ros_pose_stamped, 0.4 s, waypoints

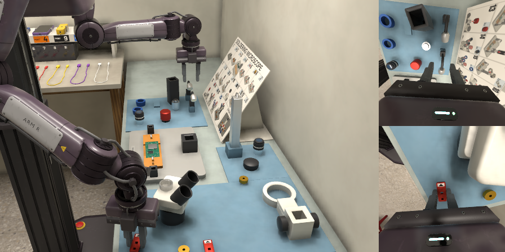R 211 -373 13, -1 0 -100, 97 -25 -1, 22. L 431 305 149, 0 0 -100, 100 1 0, 40. Base. Camera 269 -968 655, 10 86 -49, 99 -12 -1
right_pose: {position: {x: 0.2111, y: -0.3730, z: 0.0131}, orientation: {x: -0.791, y: -0.612, z: 0.003, w: 0.002}}
right_gripper: {position: 0.0217}
left_pose: {position: {x: 0.4310, y: 0.3047, z: 0.1490}, orientation: {x: -0.704, y: -0.711, z: -0.002, w: 0.000}}
left_gripper: {position: 0.0403}
base: {forward: 0.0000, left: 0.0000, turn_left: 0.000}

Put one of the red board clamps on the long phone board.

right_pose: {position: {x: 0.2115, y: -0.3680, z: 0.0539}, orientation: {x: -0.791, y: -0.612, z: 0.003, w: 0.002}}
right_gripper: {position: 0.0095}
left_pose: {position: {x: 0.4311, y: 0.3049, z: 0.1489}, orientation: {x: -0.703, y: -0.711, z: -0.002, w: 0.000}}
base: {forward: -0.0001, left: 0.0001, turn_left: 0.000}
